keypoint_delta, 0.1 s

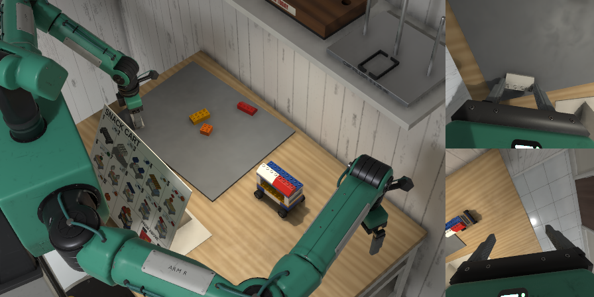R 236 1258 763, 0 100 0, 43 0 -90, 110. L -390 1539 1402, 0 100 0, 35 0 -94, 62. Base. Camera 1580, -5 78 63, 100 6 0

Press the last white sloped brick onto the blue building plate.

R500500500500500500500500500 L500501500495499514505500485 B500500500
